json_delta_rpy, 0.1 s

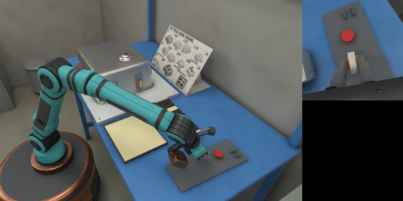R 439 -840 43, 50 -24 -83, -44 -90 0, 23. Base. Camera -126 -1105 794, 55 56 -63, 71 -70 0

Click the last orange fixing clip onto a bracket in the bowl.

{"arm": {"position": {"x": 7.2, "y": 8.1, "z": 7.7}, "rotation": {"roll": 0.4, "pitch": 1.1, "yaw": 0.7}, "grip": 0.00}}
